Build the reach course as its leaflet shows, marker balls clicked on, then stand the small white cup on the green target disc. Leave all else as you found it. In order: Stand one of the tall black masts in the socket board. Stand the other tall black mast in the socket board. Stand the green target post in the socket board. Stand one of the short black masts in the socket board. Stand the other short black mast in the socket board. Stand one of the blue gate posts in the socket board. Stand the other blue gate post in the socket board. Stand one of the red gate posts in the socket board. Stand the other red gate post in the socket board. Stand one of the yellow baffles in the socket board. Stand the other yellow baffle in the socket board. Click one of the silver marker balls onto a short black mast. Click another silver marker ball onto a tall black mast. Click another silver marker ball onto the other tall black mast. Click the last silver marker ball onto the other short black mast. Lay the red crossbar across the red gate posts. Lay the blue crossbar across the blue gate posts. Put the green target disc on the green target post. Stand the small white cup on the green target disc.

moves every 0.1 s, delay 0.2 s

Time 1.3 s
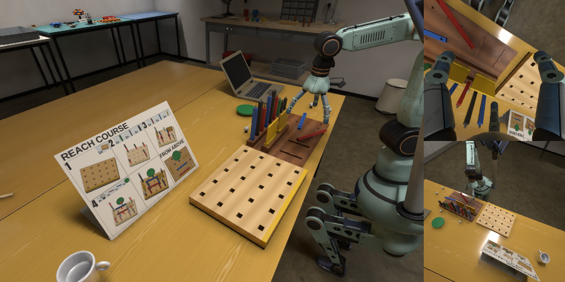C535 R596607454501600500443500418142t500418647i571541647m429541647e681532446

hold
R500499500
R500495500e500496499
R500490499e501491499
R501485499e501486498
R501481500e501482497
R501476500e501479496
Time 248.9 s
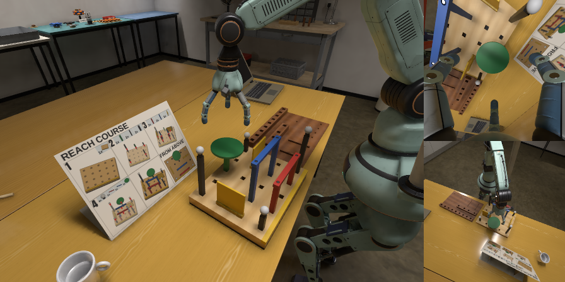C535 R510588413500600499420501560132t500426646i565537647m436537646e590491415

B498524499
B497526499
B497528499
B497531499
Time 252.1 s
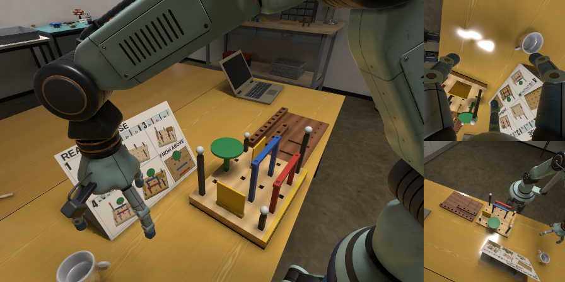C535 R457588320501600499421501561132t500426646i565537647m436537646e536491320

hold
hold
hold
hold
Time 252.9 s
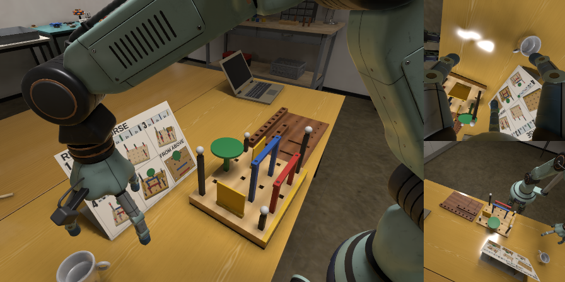C535 R456588318501600499421501561132t500426646i565537647m436537646e536491319

R462519500500506500500t500502500i496497500m505497500
R458526500501506501500i498499500
R458530500501506501500t500499500
R461534499500505501500t500503500
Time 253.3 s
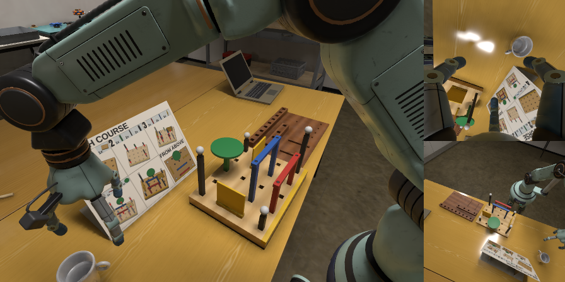C535 R444591318501600499425501566113t500436646i555532646m443533646e525500318

R464538500500505501500t500502501i496497501m504498501
R470542500500504501500t500502500i499499500m501500500
R476546500500503501500
R483547500501502502500i501501500
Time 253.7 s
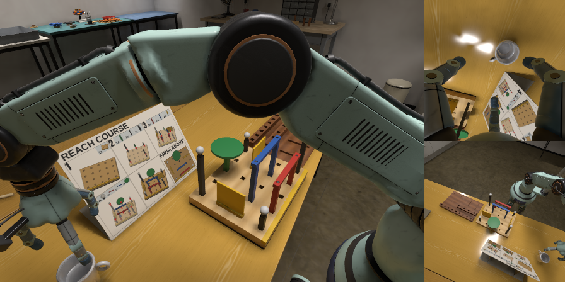C535 R426606317501600500431501572110t500436647i554531646m446531646e509519317

R489547500501502502500m499500500
R494537500500501501500
R498527500
R500514500
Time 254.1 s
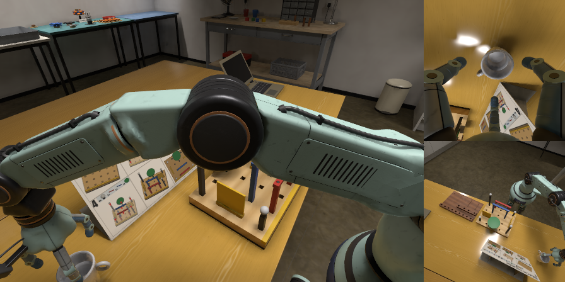C535 R419629317501600500434500575109t500437646i554531647m446531646e500539316

hold
hold
hold
hold
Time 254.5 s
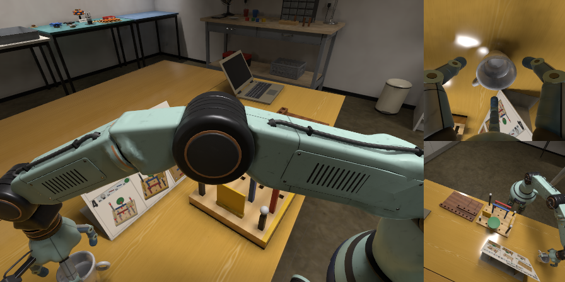C535 R418634317500600500433500575109t500437646i554531647m446531646e500541316

R499510502
R499519503
R499522503
R500519501
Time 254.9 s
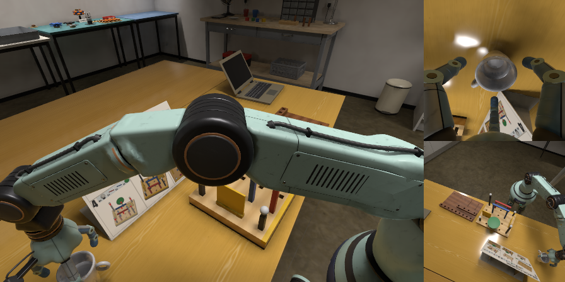C535 R418637318500600500433500575109t500437646i554531647m446531646e500542316

R500512500
hold
hold
hold
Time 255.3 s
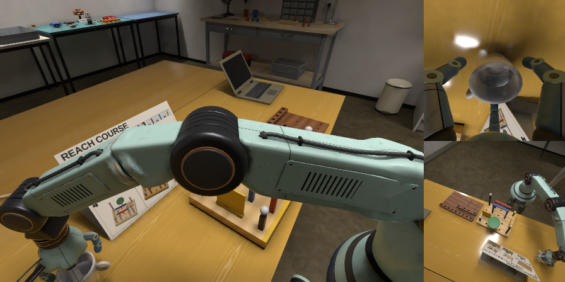C535 R418643318500600500433500575109t500437646i554531647m446531646e498547317

Rt500512500i490494500m511494500
Rt500513500
Ri490494500m510494500
Rt500505500i490494500m510494500
Ri491495500m505497500
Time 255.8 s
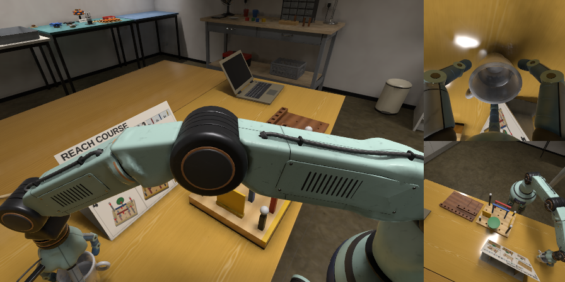C535 R418643318500600500433500575088t500448646i546526647m455526646e498547317

Rt500504500i496498500m504498500
Rt500504500i501501500m500501500
Rt500505500
Rt500505500
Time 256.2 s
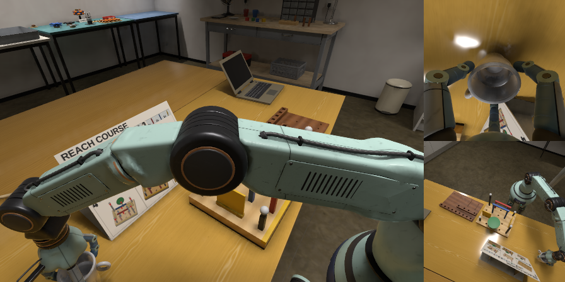C535 R418643318500600500433500575077t500453646i540523647m459523647e498547317

Rt500502500i496498500m504498500
Rt500508499i488493498m512492498
Rt500513497i480488495m520488495
R500495500t500516496i479488494m521487494
R500485500i480489495m520488495
R501472503
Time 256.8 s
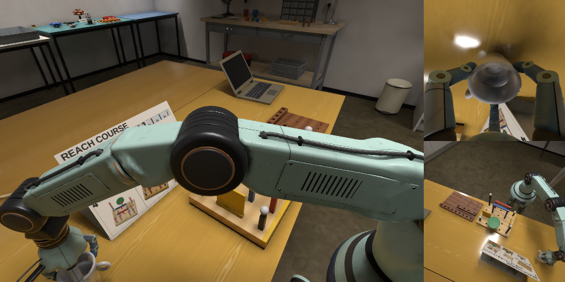C535 R418643318500600500433500575073t500456647i539522646m461522646e498547317

R504461509
R507457517
R509458526
R512463534
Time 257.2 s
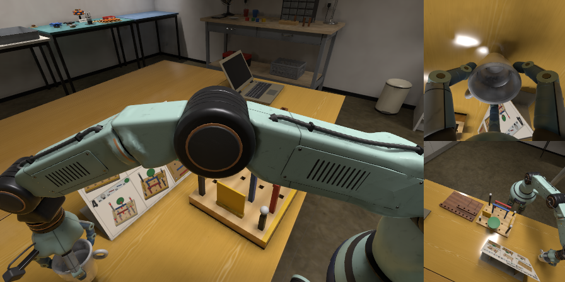C535 R419627322500600500433500575073t500457646i539523646m461523646e502536319

R514470540500501499500
R515477544
R516483546
R517486547
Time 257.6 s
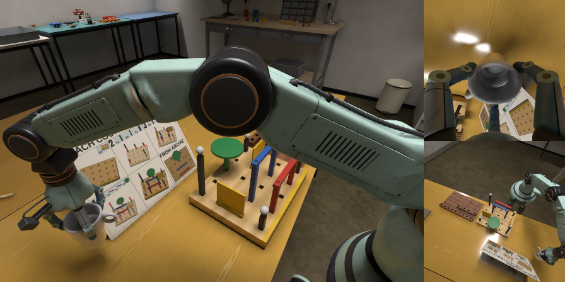C535 R424615337500600500434500575073t500457646i539523646m461522646e506528325

R517489547
R518491547500501500500
R520492546
R524491546
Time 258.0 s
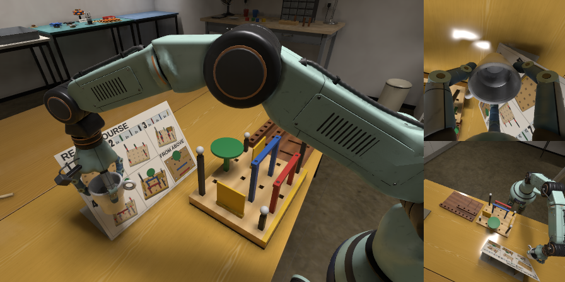C535 R431610358500600499434500575073t500457646i539523646m461523646e511522334

R527492544501501499500
R530491541
R532491538
R535491537
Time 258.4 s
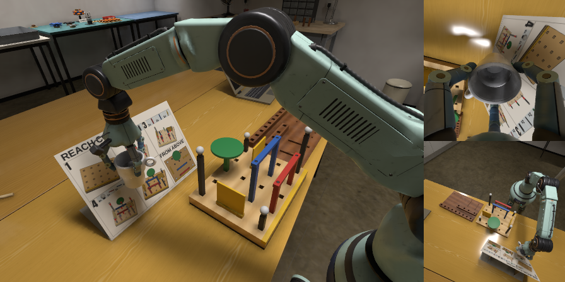C535 R444606380500600500435500576073t500457646i539523646m461522646e519517345

R539492534500501500500
R541491530
R542491527
R544491524500501499500
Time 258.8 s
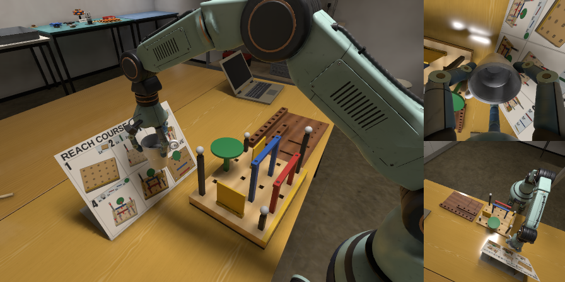C535 R458603393500600499436500577073t500457646i539523646m461522646e526511350

R546492521
R548492520
R548492519m519487495
R548493518
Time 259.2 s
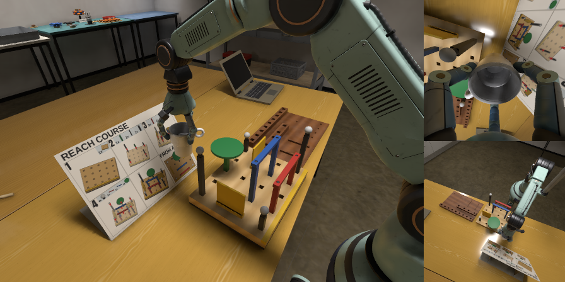C535 R478599404500600499437500577073t500457646i539523646m461523646e537502352

R548494518500501499500
R547495518
R546497517
R537503513
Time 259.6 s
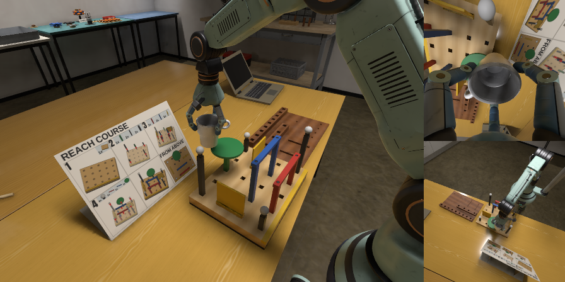C535 R499596412500600499437500578073t500457646i539523646m461522646e548495353

R522510508
R509511504
R502506501
R500501500
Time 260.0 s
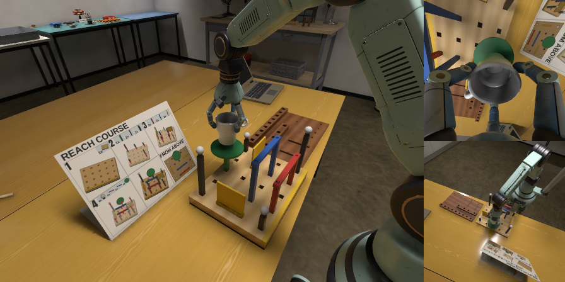C535 R512599417500600499437501578073t500457646i539523646m461522646e554493354

hold
Ri482488496
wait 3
R500500499
R499501498500501500500
R499501498
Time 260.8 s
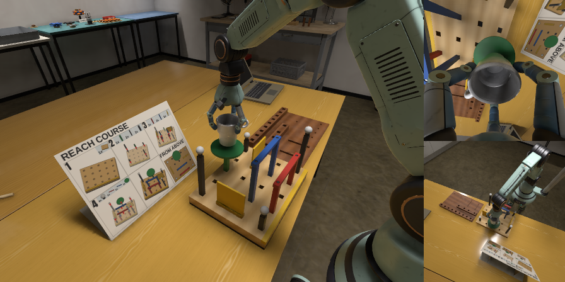C535 R513600417500600499437501578073t500456646i539522646m461522646e554493355

R499502498
R499503498500500501500
R500504499
R500504500
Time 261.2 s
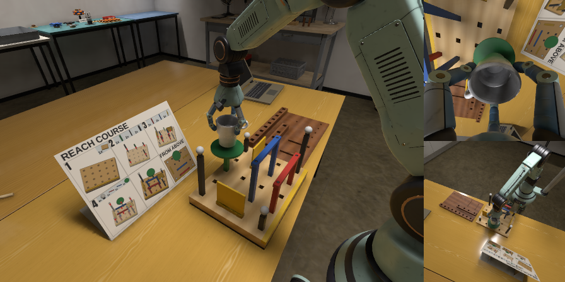C535 R512601417500600499438501578073t500456646i539522646m461522646e553493355

R500504500
R500504500
R500504500
R500505500
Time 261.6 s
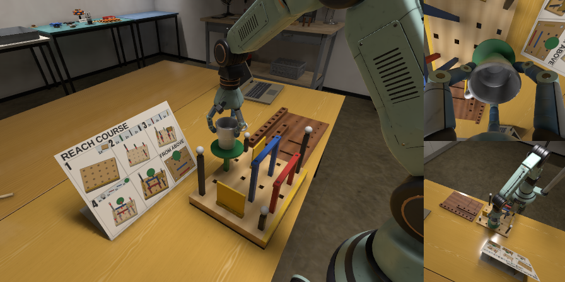C535 R512603416500600499438500578073t500456646i539522646m461522646e553494355

R500505500
R500505500
R500499500
hold
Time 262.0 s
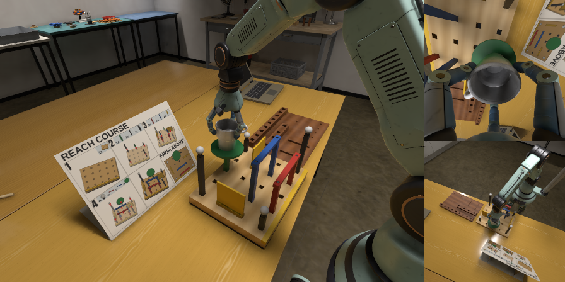C535 R512604416500600499438500578073t500456646i539522646m461522646e553494356

hold
hold
hold
hold
R501500500t500508499i491494499m510493499
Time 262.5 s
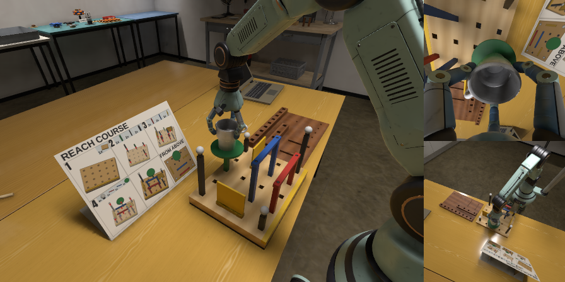C535 R512604416500600499438500578073t500456646i539522646m461522646e553494356

Rt500499500i500500501m500500501
Rt500498500i502501500m498501500
Rt500496500i503502500m497502500
Rt500490500i509505499m492505499
Rt500488500i510506500m490506500
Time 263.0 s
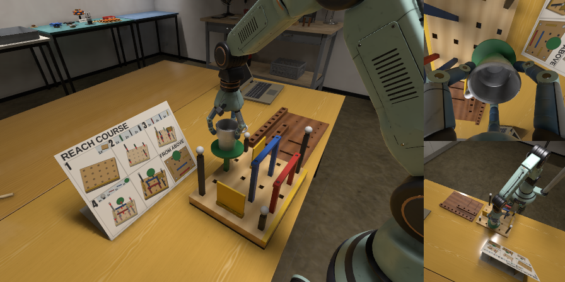C535 R512604416500600499438500578078t500454646i541524647m459523647e553494356

Rt500492500i507504500m493504500
hold
hold
hold
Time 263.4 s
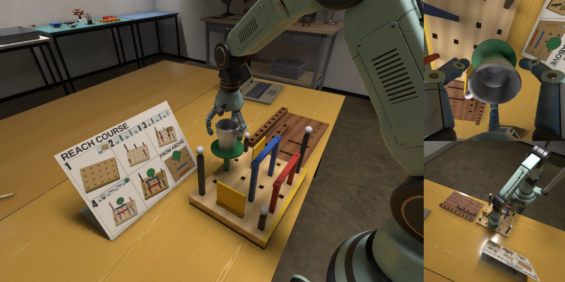C535 R512604416500600499438500578099t500443646i550529647m450528647e553494356

R500495500
R500485500
R501472499
R502460498
R506455492
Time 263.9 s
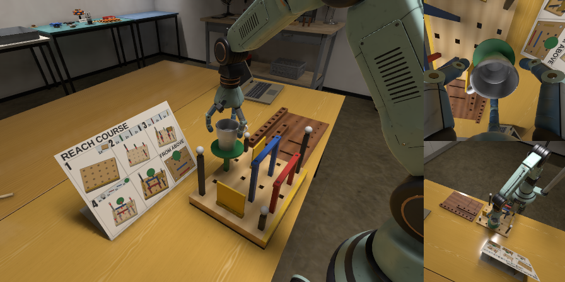C535 R512600416500600499438500578099t500443646i550529647m450528647e553493355

R512456482
R519463473
R524471467
R523480469
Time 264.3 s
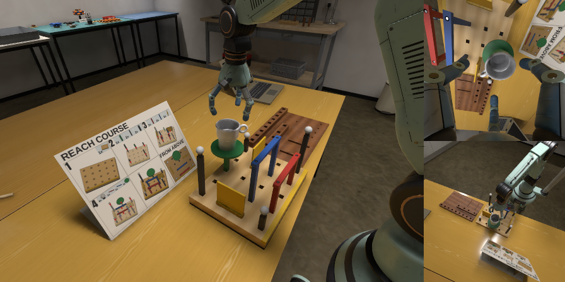C535 R516581411499600500438500578099t500443646i550529647m450528647e560486346

R517487476
R510493485
R504497494
hold
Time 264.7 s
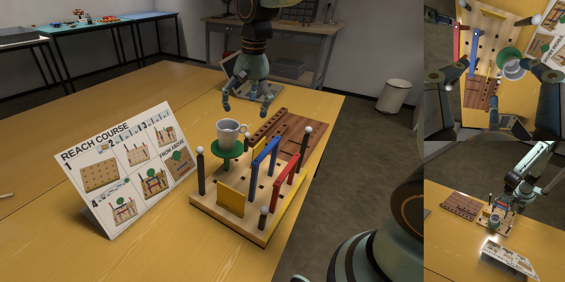C535 R525572399499600500438499578099t500443646i550529647m450528647e569478332

hold
hold
hold
hold
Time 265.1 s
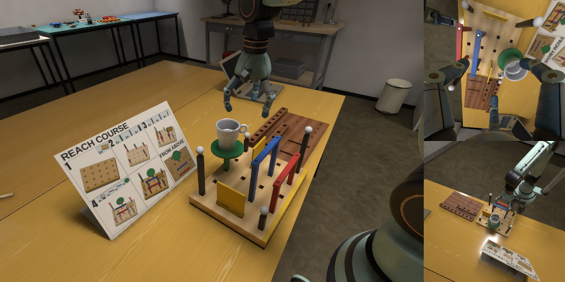C535 R526572398500600499438500578099t500443646i550529647m450528647e570478330

hold
hold
hold
hold
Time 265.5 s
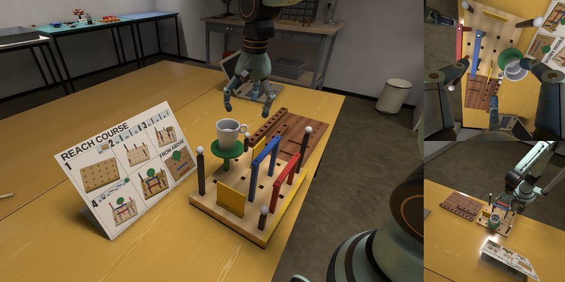C535 R526572398500600499438500578099t500443646i550529647m450528647e570478331

hold
hold
hold
hold
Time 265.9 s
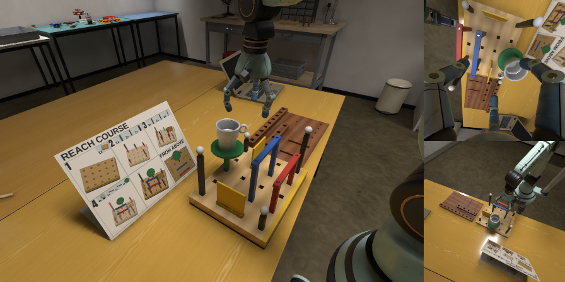C535 R526572398500600499438500578099t500443646i550529647m450528647e570478331

done
